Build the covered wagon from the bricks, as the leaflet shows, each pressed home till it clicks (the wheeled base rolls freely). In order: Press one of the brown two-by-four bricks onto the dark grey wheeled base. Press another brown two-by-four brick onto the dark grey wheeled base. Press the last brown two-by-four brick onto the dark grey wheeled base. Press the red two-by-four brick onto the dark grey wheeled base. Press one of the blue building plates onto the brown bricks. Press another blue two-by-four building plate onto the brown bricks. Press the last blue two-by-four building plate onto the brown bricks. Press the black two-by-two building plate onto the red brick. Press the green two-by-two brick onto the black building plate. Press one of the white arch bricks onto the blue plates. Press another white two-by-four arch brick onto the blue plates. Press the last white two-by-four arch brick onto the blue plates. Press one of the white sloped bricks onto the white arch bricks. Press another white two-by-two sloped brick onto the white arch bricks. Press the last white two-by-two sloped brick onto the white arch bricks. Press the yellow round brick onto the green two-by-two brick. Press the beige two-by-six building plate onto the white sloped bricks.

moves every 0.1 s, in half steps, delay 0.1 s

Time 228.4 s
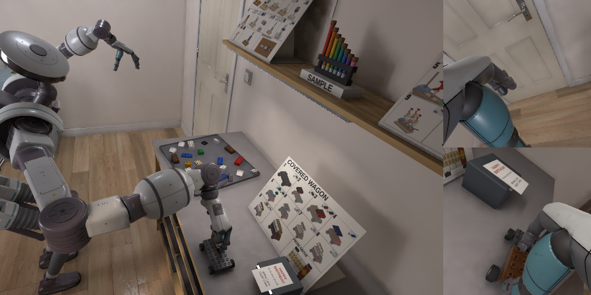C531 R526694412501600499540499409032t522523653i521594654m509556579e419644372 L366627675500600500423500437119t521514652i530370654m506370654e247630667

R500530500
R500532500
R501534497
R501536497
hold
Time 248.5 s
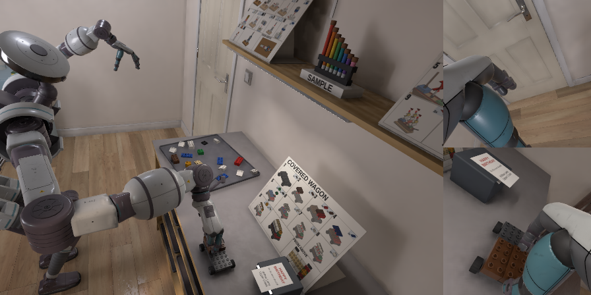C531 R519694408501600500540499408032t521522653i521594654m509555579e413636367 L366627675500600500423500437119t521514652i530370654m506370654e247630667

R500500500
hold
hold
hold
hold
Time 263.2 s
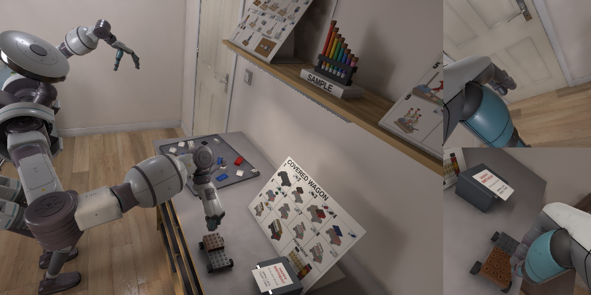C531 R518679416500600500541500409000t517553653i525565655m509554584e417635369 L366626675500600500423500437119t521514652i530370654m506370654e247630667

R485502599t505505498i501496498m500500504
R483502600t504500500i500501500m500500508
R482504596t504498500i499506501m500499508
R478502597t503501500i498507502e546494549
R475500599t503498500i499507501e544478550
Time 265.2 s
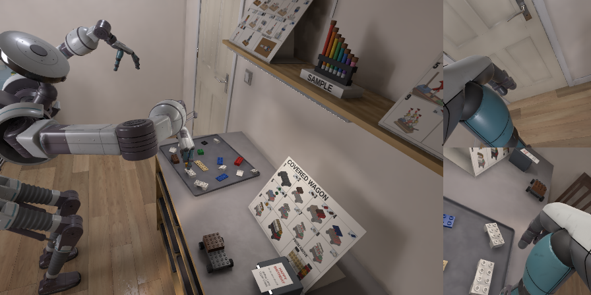C531 R482682516500600500541500409049t521510653i521605655m509554592e453604433 L366627674500600500423500437119t521514652i530370654m506370654e247630667

R451510586e506474592
R455508580e500464592
R458504577e499476584
R463514563e503498567
R470528547
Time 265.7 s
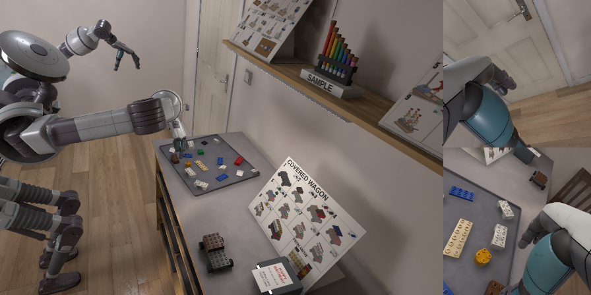C531 R469684539500600500541500409050t521510653i521605655m509554592e454597457 L366626675500600500423500437119t521514652i530370654m506370654e247630667

R483532530
R492538514
R500528504
R500518500
R500508500
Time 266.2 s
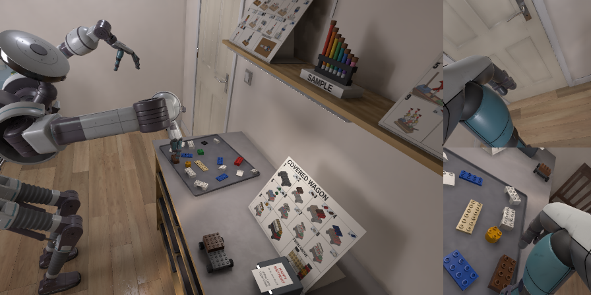C531 R465692546500600500541500409050t521510653i521605655m509554592e456601466 L366627675500600500423500437119t521514652i530370654m506370654e247630667

hold
R500500500500502500500
hold
hold
R500504500
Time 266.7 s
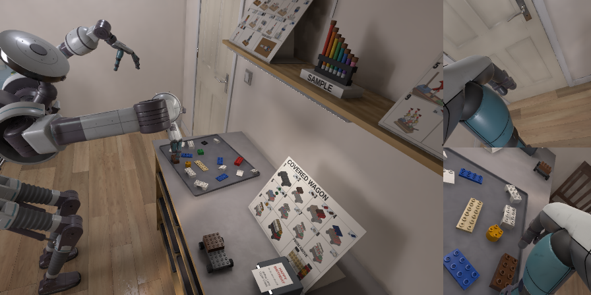C531 R465693546500600500540500408050t521510653i521605655m509554592e456602466 L366627675500600500423500437119t521514652i530370654m506370654e247630667

R501508502
R501512502
R501512502
R500512500
R500512500
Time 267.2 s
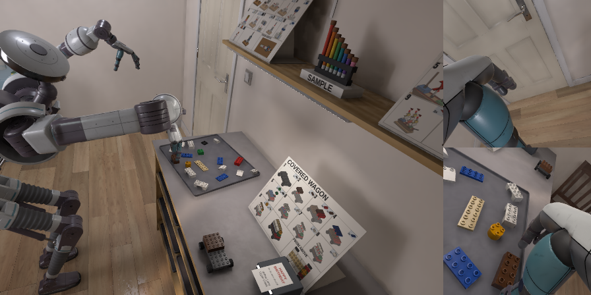C531 R465695546500600500540500408050t521510653i521605655m509554592e456603466 L366627675500600500423500437119t521514652i530370654m506370654e247630667

R500512500
R501512502e500500504
R501512502
R501510502
R500510500
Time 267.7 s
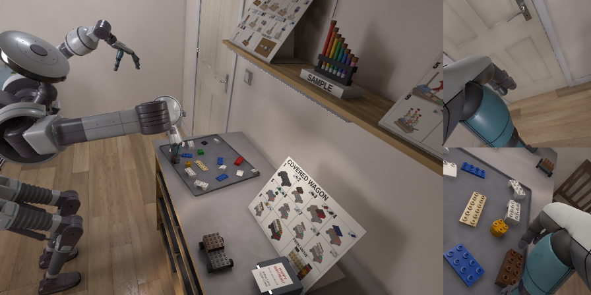C531 R465698547500600500540500408050t521510653i521605655m509554592e456604468 L366627675500600500423500437119t521514652i530370654m506370654e247630667

R500510500
R500510500
R500512500
R500512500
R500508500
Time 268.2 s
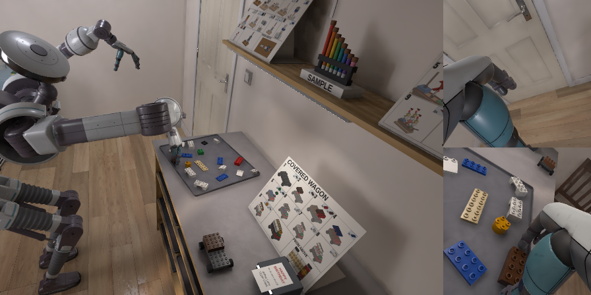C531 R465701547500600500540500408050t521510653i521605655m509554592e457606468 L366627675500600500423500437119t521514652i530370654m506370654e247630667

R500504500
R500502500
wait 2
Rt500504500i500499500
Rt500505500i500497500
Rt500505500
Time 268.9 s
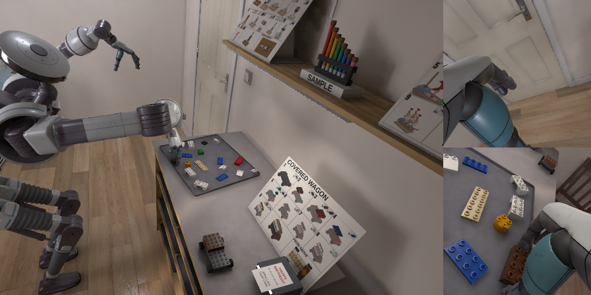C531 R465702547500600500540500408049t521510653i521605655m509554592e457607468 L366627675500600500423500437119t521514652i530370654m506370654e247630667

Rt501504500i501497500
Ri501497500
Rt500501500i500499500
Rt500508499i501492499m500500498
Rt500501500i500498500m500500501
hold
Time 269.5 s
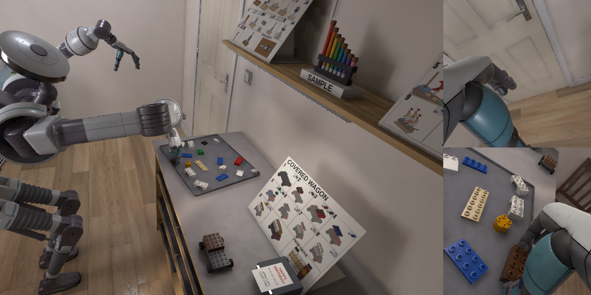C531 R465702547500600500540500408038t521518653i522599655m509554592e457607468 L366627675500600500423500437119t521514652i530370654m506370654e247630667

Rt500509499i500491499m500500499
R500498500t501520497i502480497m500500496
R498498501t500502500i500497500m500501500
Rt501512499i502488499m500500499
Rt501523496i503477496m500500497
Rt502529494i504472494
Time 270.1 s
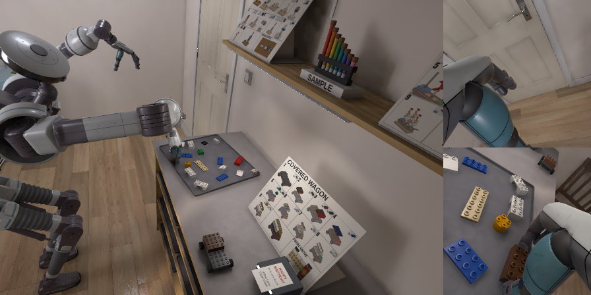C531 R465702547500600500540500408037t522519653i521597655m509554591e457607468 L366627675500600500423500437119t521514652i530370654m506370654e247630667

Rm500500496
Rt502529494i504471494m500500496
Rm500500496
Rm500500496
R500496500
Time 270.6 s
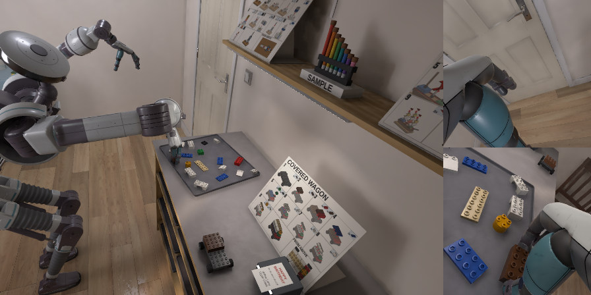C531 R465702547500600500540500408035t521520653i521596654m509554584e457607468 L366627675500600500423500437119t521514652i530370654m506370654e247630667

R502490499m500500497
R502482499
R500472500m500501498
R501460497e493474492
R506450493500498500500e491468486
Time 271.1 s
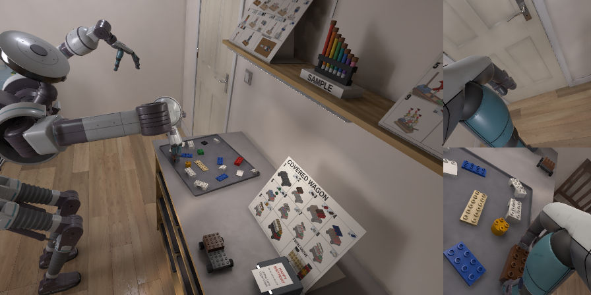C531 R465698547500600500540500408035t521520653i521596654m509555580e457605467 L366627675500600500423500437119t521514652i530370654m506370654e247630667

R512446481500494500500e491470469
R520446463500490500500e491472448 Le497494499
R530458442500484500500e491478429
R543476425500482500500e490490410
R547494412498480501500e491502399
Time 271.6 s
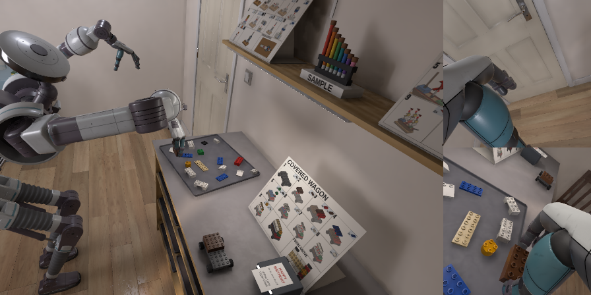C531 R469685539500600500547500412035t521520653i521596654m509555579e454597456 L366626675500600500423500437119t521514652i530370654m506370654e247630667

R550496411500476500500e486506392
R550496409500474500500e479508391
R549498407499474498500e474514388
R550498409499472498500e472534383
R552496409500470500500e470556377
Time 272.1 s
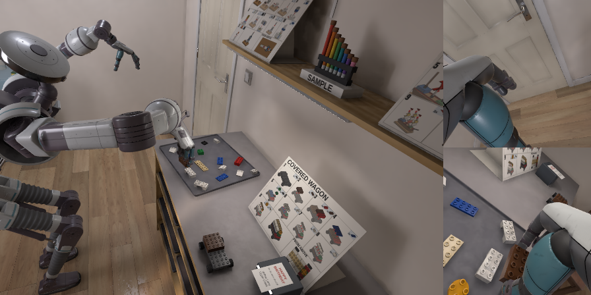C531 R482684515499600500565500424035t521520653i521596654m509555579e449599427 L366627675500600500423500437119t521514652i530370654m506370654e247630667

R551500407500470500500e464572375
R551498407501470497500e455564382
R547498408501468497500e447564390
R547496412501466497500e441558398
R546496411500466500500e437556404
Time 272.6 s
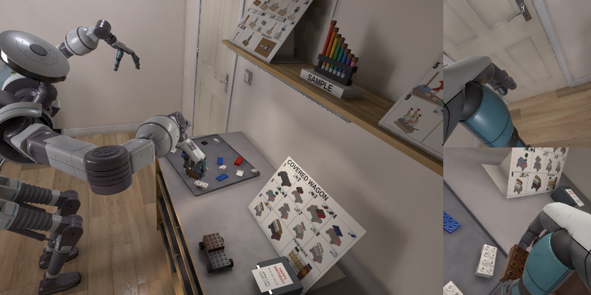C531 R496683491499600500584500446035t521520653i521596654m509555579e439615396 L366627674500600500423500437119t521514652i530370654m506370654e247630667

R545494407500468500500e433558410 Le497496499
R541496404502468499500e428550416
R539496404501466497500e427538424
R538498407501466497500e431538434
R536500408502468499500e434536441
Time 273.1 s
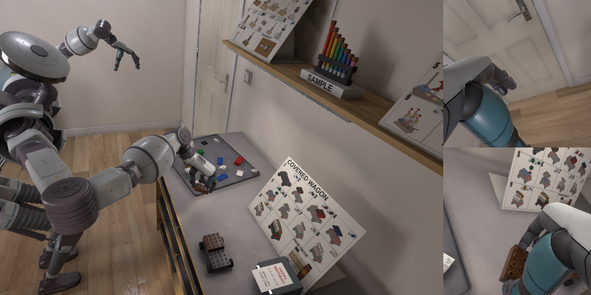C531 R507682465499600499597500475035t521520653i521596654m509555579e421628374 L366626674500600500423500437119t521514652i530370654m506370654e247630667

R535502404502470499500e436534449
R534498402502470499500e439530456
R532496401502470499500e446526462
R530498402502472499500e450522469
R525498401502472499500e456520474
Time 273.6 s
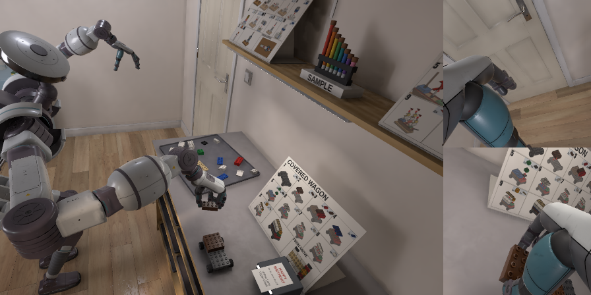C531 R517681440499600499600501504035t521520653i521596654m509555579e405636361 L366626674500600500423500437119t521514652i530370654m506370654e247629667

R524498397500474500500e460516478 Le503506501
R521500396499476498500
R520504399500480500500
R520506410502482499500
R518514421500486500500
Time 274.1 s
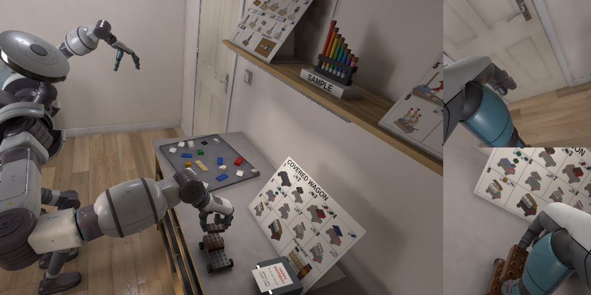C531 R523681413500600500596500527035t521520653i521596654m509555579e396640356 L366627675500600500423500437119t521514652i530370654m506370654e247630667

R516524439499490498500
R511536462499492498500
R506540481
R504536492
R501526497
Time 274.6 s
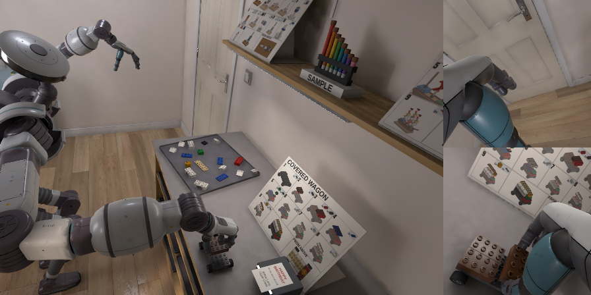C531 R526688398500600500593500536035t521520653i521596654m509555579e394641355 L366627675500600500423500437119t521514652i530370654m506370654e247630667

R501516502500500500500
R501508502
R500504500
hold
hold
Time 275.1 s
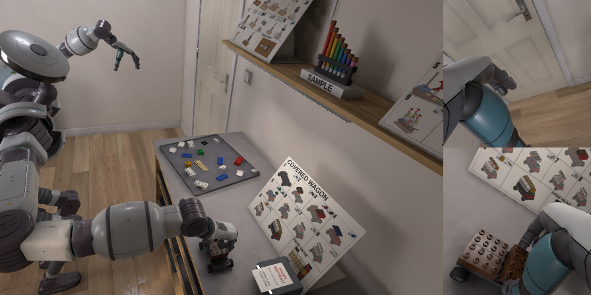C531 R527692398500600500593500536035t521520653i521596654m509555579e394641355 L366627675500600500423500437119t521514652i530370654m506370654e247630667

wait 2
R501502502
R500504504
R500506506
R500504504503500501500
R500502504
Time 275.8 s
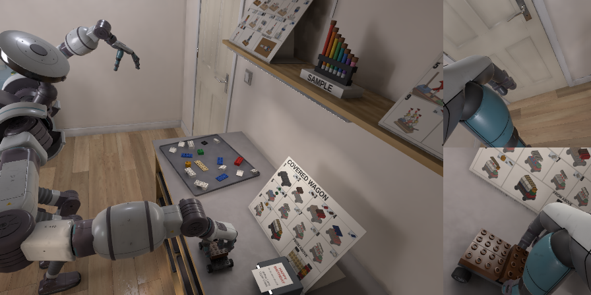C531 R527693399500600500593500536035t521520653i521596654m509555579e394641355 L366627675500600500423500437119t521514652i530370654m506370654e247630667

R499502503
R499504503
R500504500
R499504498
hold
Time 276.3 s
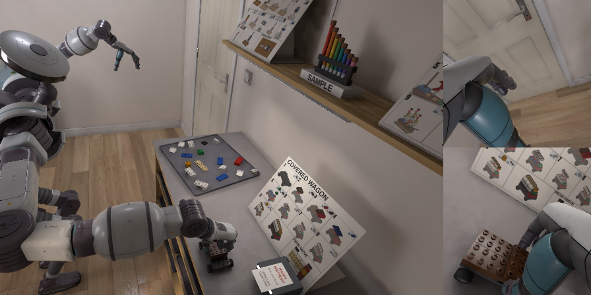C531 R526694400500600501593500536035t521520653i521596654m509555579e395640355 L366627675500600500423500437119t521514652i530370654m506370654e247630667

R500504500
hold
R500504500
R500504500
R502506499
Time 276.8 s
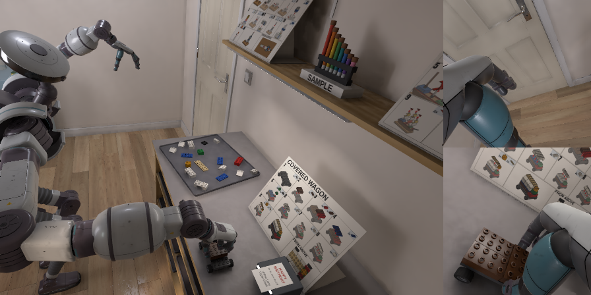C531 R526695399500600501593500536035t521520653i521596654m509555579e394640355 L366627675500600500423500437119t521514652i530370654m506370654e247630667

R502508499
R500500500
hold
hold
hold
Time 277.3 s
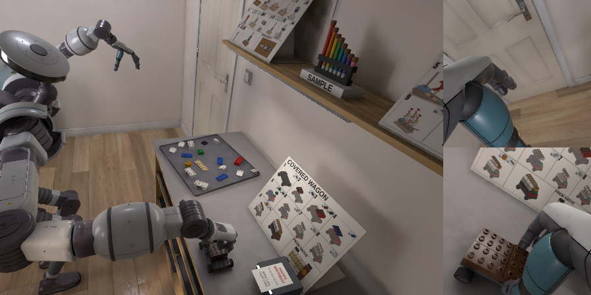C531 R526695399500600501593500536036t521520653i521596654m509555579e394640355 L366627675500600500423500437119t521514652i530370654m506370654e247630667

hold
hold
hold
R502506499
R500512500
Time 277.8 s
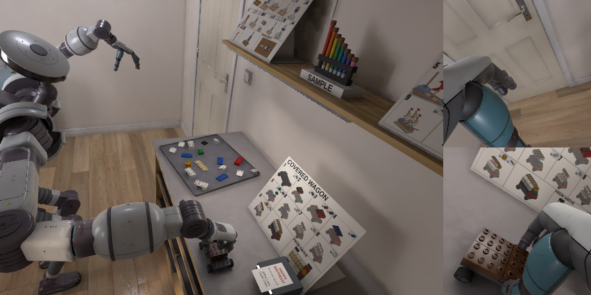C531 R526695399500600501593500536036t521520653i521596654m509555579e394640355 L366627675500600500423500437119t521514652i530370654m506370654e247630667

R500516500
R502522499
R501528497
R501532497
R501530497
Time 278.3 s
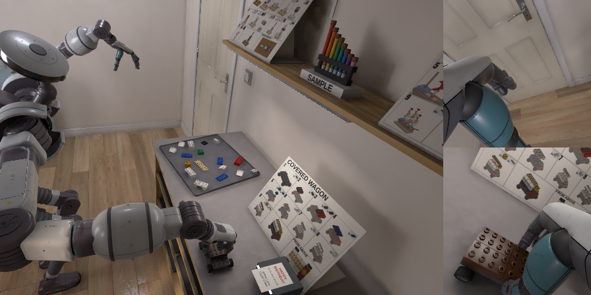C531 R526696400500600501593499536036t521520653i521596654m509555579e395640355 L366627675500600500423500437119t521514652i530370654m506370654e247630667

R501532497
R501536497
R501538497
hold
R500538496
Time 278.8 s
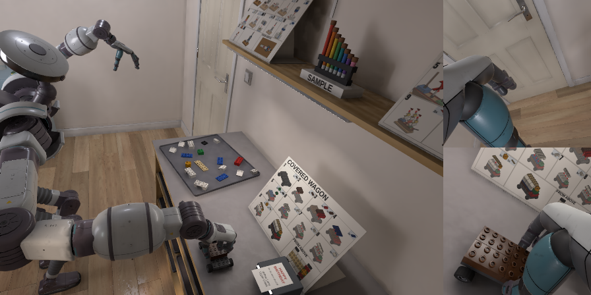C531 R526696400501600501593499536036t521519653i521595654m509555579e395640355 L365627675500600500423500437119t521514652i530370654m506370654e247630667

R500540496
hold
hold
R502542493
hold
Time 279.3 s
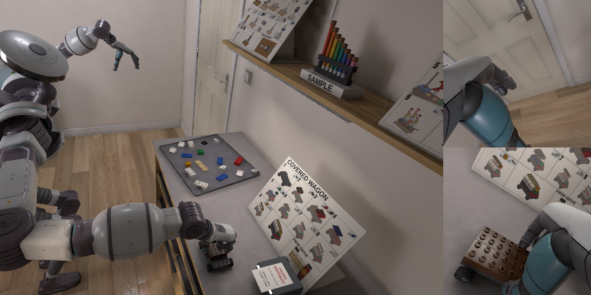C531 R526696400501600501593499536036t521519653i521595654m509555579e395640355 L365627675500600500423500437119t521514652i530370654m506370654e247630667

hold
R500540496
hold
hold
R503516497
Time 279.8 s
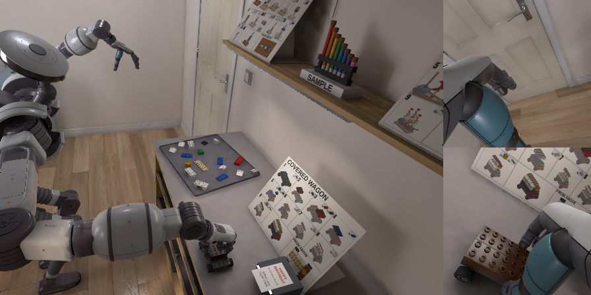C531 R526697400501600501593499536036t521519653i521595654m509555579e395640355 L365627675500600500423500437119t521514652i530370654m506370654e247630667

R500520496
R499518496
R497510497
R499506498
R499502498
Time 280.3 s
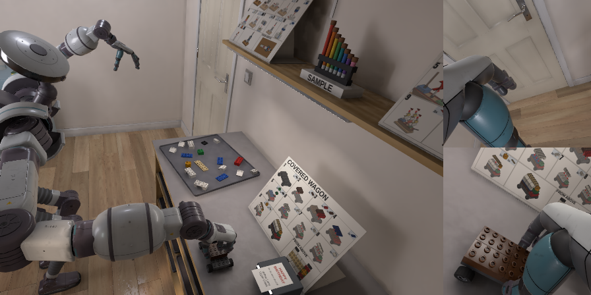C531 R526696400500600501593499536036t521519653i521595654m509555579e394640355 L366627675500600500423500437119t521514652i530370654m506370654e247630667

hold
R497502499
hold
hold
Rt502526496i504476496m500501499
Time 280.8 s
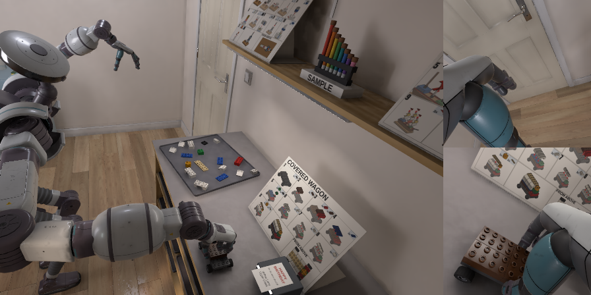C531 R526696400500600501593499536036t521519653i521595654m509555579e394640355 L366626675500600500423500437119t521514652i530370654m506370654e247630667

Rt500511499i501490499m500500499
Rt500499500i499500500m500499500
Ri499500500m500499501
Rt500499500i501500500
Ri501500500
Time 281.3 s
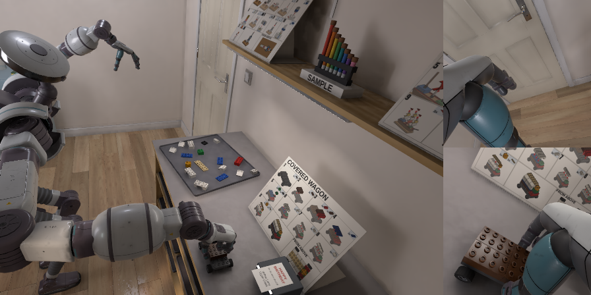C531 R526696400500600501593500536039t521517653i521598654m509555579e394640355 L366627675500600500423500437119t521514652i530370654m506370654e247630667

Rt500498500i500501500
Rt500494500i500505500m500500503
Ri500507500m500500507
Rt500497500i500505500m500499509
Ri500501500m500500507
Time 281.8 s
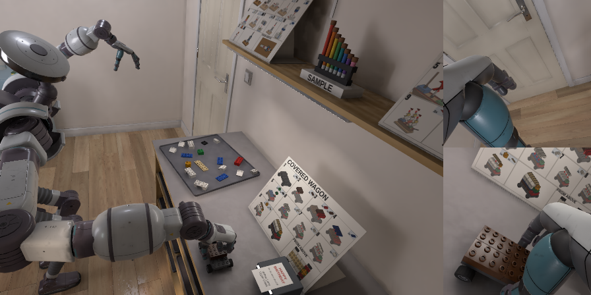C531 R526697400500600501593500536047t521512653i522604654m509554585e394640355 L366627675500600500423500437119t521514652i530370654m506370654e247630667

Rm500500506
hold
hold
R502494499m500500501
R502486499
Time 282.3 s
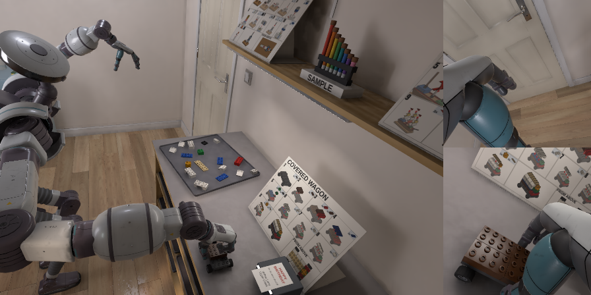C531 R526696400500600501593500536047t521512653i522604654m509554592e394640355 L366627675500600500423500437119t521514652i530370654m506370654e247630667

R500476500
R499468503
R499458515498498501500
R500454530498496501500
R499464554500494500500
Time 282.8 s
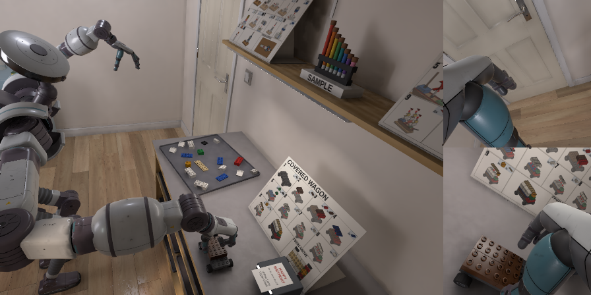C531 R526688402500600501593500537047t521512653i522604654m509554593e395640355 L366626674500600500423500437119t521514652i530370654m506370654e247630667

R494480577500492500500
R491490591500490500500
R490492600500488500500t500501500
R491494603500488500500
R494496605500486500500t500502500i500499500
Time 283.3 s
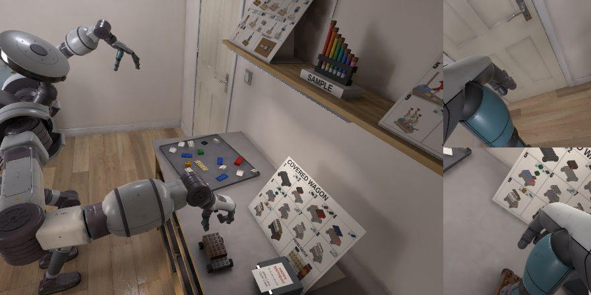C531 R524683424500600500590500545047t521512653i522604654m509554593e400637358 L366627675500600500423500437119t521514652i530370654m506370654e247630667

R496498606501486502500t500504500i500496500m500500499
R500498604501484502500t500502500i500498500m500500501
R502498604502484499500
R505498605502484499500m500500501e550480537 Le500502500
R506498604500484500500e555476544
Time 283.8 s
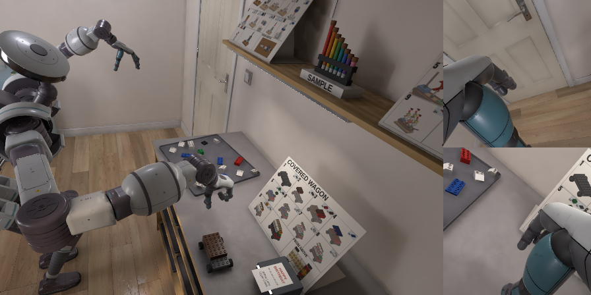C531 R524683452500600500582500557043t521515653i522601654m509554593e412634366 L366627675500600500423500437119t521514652i530370654m506370654e247630667

R512496602500484500500e556478548
R514502601500482500500e557484551
R518498602502482499500e557484558
R520498601502482499500e559482561
R522498601502484499500
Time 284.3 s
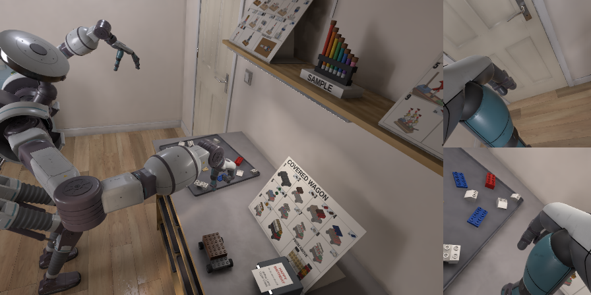C531 R528682480499600500572501569043t521515653i522601654m509554593e427629380 L366627675500600500423500437119t521514652i530370654m506370654e247630667

R525500597499484498500
R529502596499482498500
R530504598502484499500e552490579
R533506601502484499500e550490584
R537504599499484498500 Le497500499
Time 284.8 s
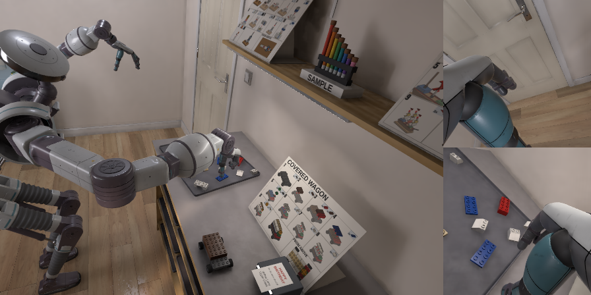C531 R535683506499600500561501579043t521515653i522602654m509554593e442626399 L366626675500600500423500437119t521514652i530370654m506370654e247630667

R538504597499484498500
R536500598501486497500
R533508596500488500500
R533506596499488498500
R531504597501488497500
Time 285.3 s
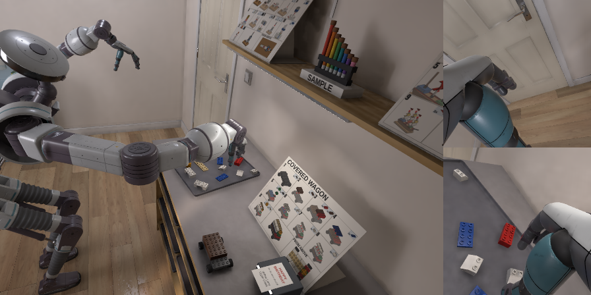C531 R545683533499600500549501587043t521515653i522602654m509554593e455626426 L366626674500600500423500437119t521514652i530370654m506370654e247630667

R529504590501490497500
R525506580501492497500e517506592
R520518565499494498500 Le500500500
R516528549499496498500
R512534527
